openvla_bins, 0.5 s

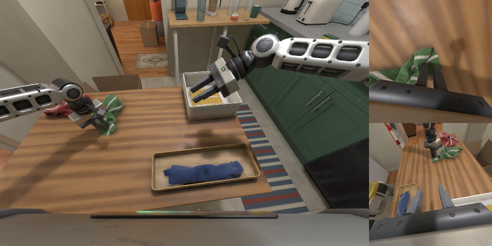R 36 -95 404, -81 42 41, -13 -80 58, 38. L -369 19 556, 0 59 81, -57 66 -48, 14. Base. Head 0 54. Camera 1339, 0 -58 -81

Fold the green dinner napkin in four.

128 128 128 128 128 128 89 129 124 126 129 128 128 120 128 128 128 128 128
